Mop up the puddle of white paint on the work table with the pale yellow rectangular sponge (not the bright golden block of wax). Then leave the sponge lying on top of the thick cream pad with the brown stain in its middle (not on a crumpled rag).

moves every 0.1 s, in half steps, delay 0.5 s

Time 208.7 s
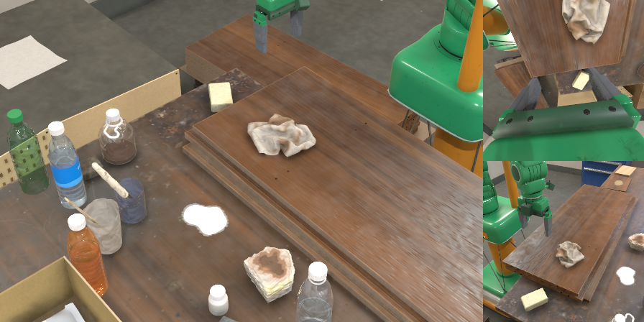C543 R517727596501600500424500436094e569618611

hold
R496502502
R494506502500504500500
R487514505500508500500
R476524510500510500497
R467532514500514500500
R461540516500518500500
R456546518501522502500
R451552522501524502496
R449556528498526501500
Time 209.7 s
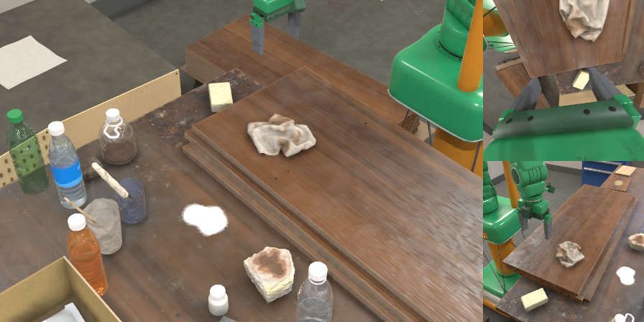C543 R514730598501600500420501439091e565620611

R448556530498528501500
R449560528501528502500
R449560523501526502497
R450554521501524502500
R452550520501522502500
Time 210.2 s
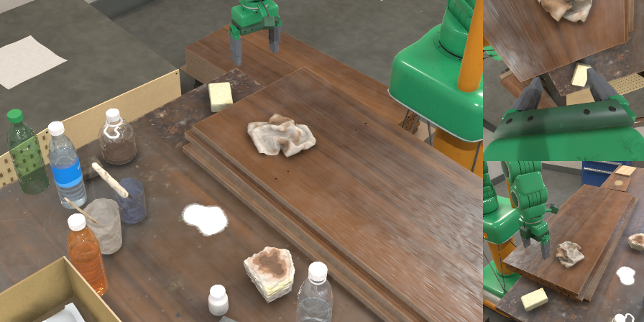C543 R500744604501600499409501460087e551630612

R460542519499520503500
R467532516499516503500
R477524512501512502500
R484514509501508502500
R491506504
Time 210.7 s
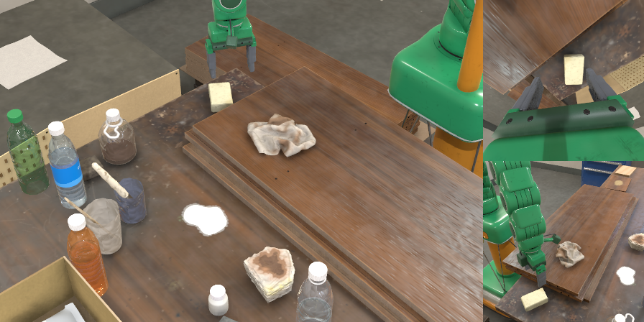C543 R487759610502600500402502481084e536644615

hold
R500500500
hold
hold
R500500500497502499500
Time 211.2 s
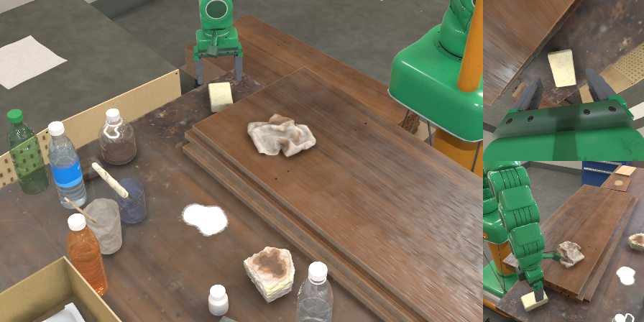C543 R482764613501600500401501490084e531650617

R502504499493502499500
R502508499487500499500
R503514501478500500497
R503518503473500498500
R502522504471500497500
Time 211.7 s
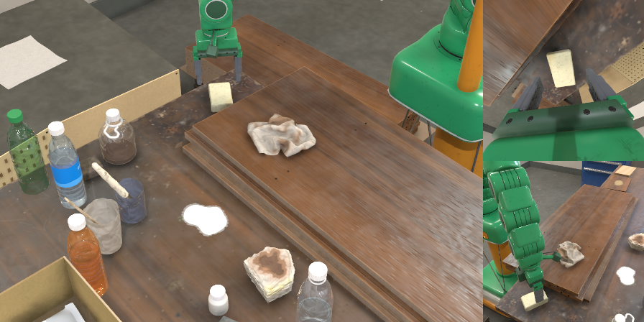C543 R482764613501600499400501490084e531650617

R501526502473500498500
R501530502480500498500
R503532501486498497500
R503532501489500500500
R500528500494500500500
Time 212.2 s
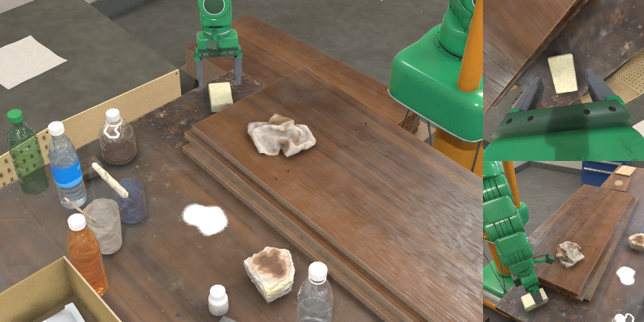C543 R482770613503597476400500490081e527653633

R500522500
R502516499498500501500
R500510500
R500506500
hold
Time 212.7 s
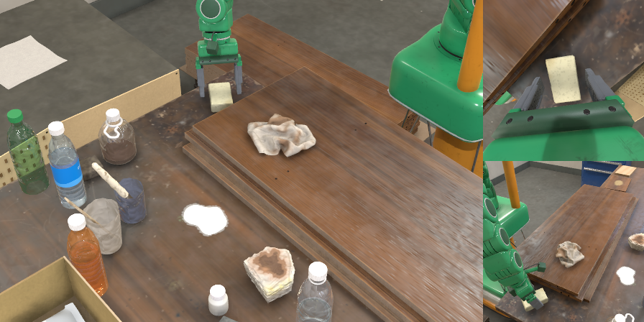C543 R483778613504594466401501489081e523661643

hold
R500498500500500500494
R502500499
R502502499500500500494
R502502499500500500494
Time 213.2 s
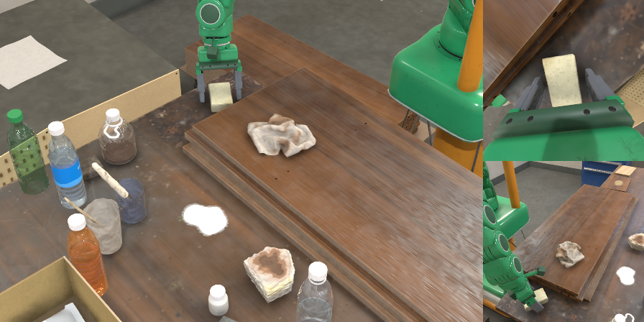C543 R483780613504594465401500490081e522663644

hold
R500500500500500500494
hold
R500500500500500500494
hold
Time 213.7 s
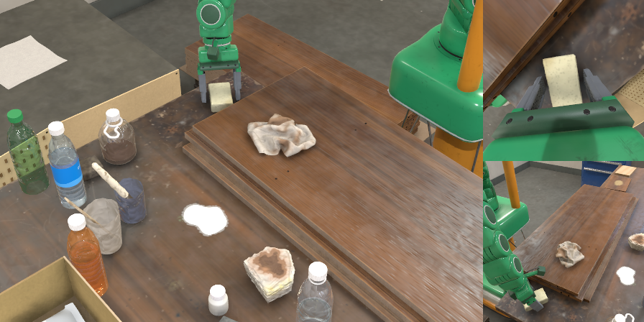C543 R483780613503594465401500490069e522664644

R502500499500500500494
hold
R500498500500500500494
hold
R500500500500500500494
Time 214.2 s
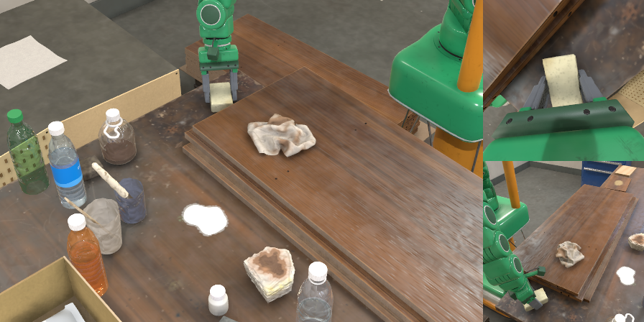C543 R483781613503594465401500490052e522664644

R500498500
R501494502500500500494
R501490502
R500480500500500500494
R499470498
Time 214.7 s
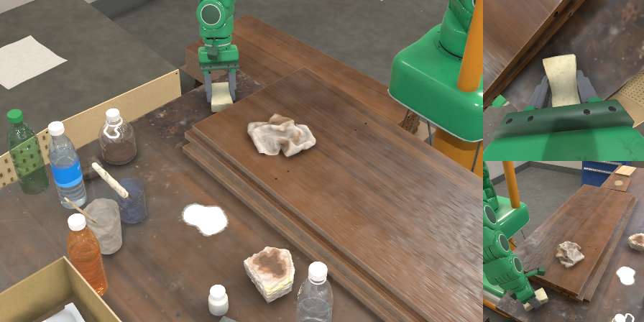C543 R483781613503594465401500490044e522664644

R498464496500502500494
R498458494
R499454492499504498494
R497454488499506498500
R493456479500508500494
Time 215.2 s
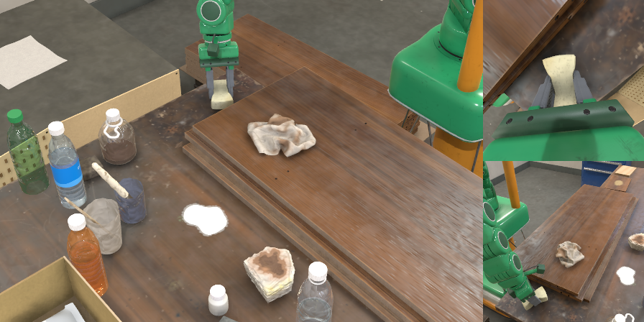C543 R483776613503594466401500490037e524660643

R490456465500510500500
R483456444500514500494
R478462427500518500500
R478474420500520500500
R477486419500520500500
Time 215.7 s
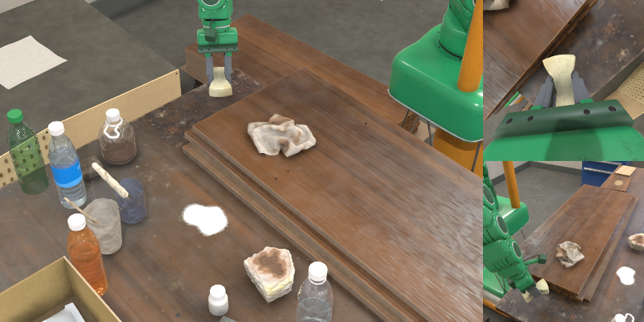C543 R482764610502594465400500495030e528652641

R480490415498518501494
R482490410498518501500
R479492411498520501500
R479496411498518501500
R480502411498516501494
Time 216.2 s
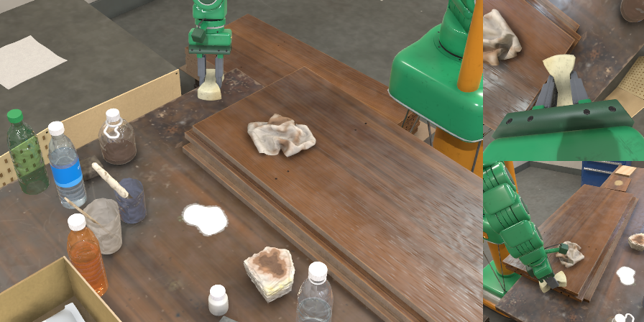C543 R476756591497594466401500511028e529648624

R486510408500516500500
R486512408498516501500
R483508407499514503500
R487510410499512503494
R490514413498510501500
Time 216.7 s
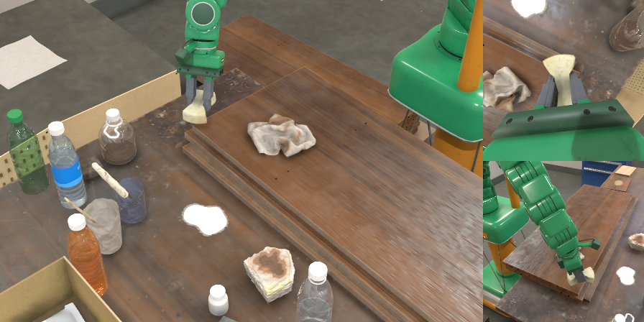C543 R471754567491594467404501527026e529651605

R489514420498510501504
R488516429498508501500
R488518434498506501500
R487524443498506501500
R489530453499506503500
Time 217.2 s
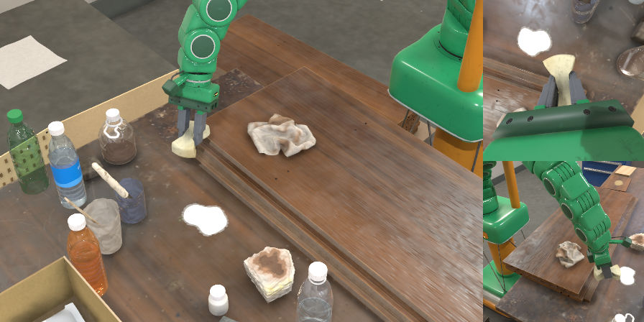C543 R468757542487594469408501539025e529659587

R492532460499504503500e494532470
R493536468498504501500
R494534474
R493528479
R495520483499502503500
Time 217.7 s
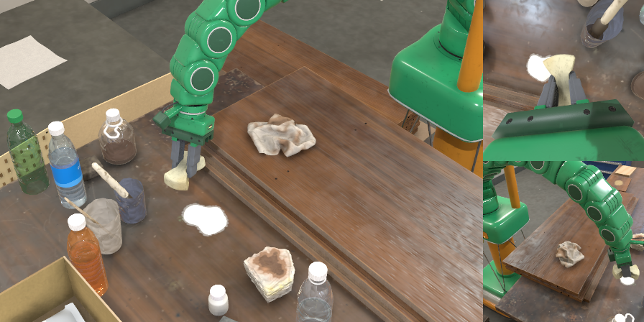C543 R465762524485594470410500544024e526669577

R498514490
R500508496
R499504498
hold
hold
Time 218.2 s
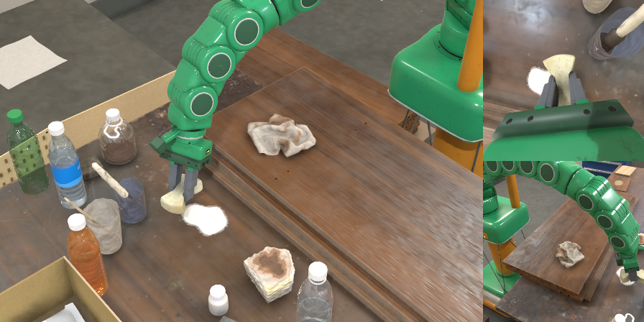C543 R463770517484594469411500546024e524677572

R500502500500500500515
R502506499500500500508
R503508501
R503512501500500500494
R501516502
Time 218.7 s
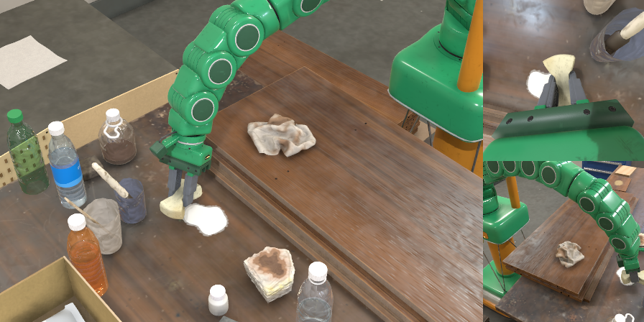C543 R463772517484594469412500547024e524678571

R503520501500500500497
R501520502
R501520502
R501518502500500500496
R503514501500500500509
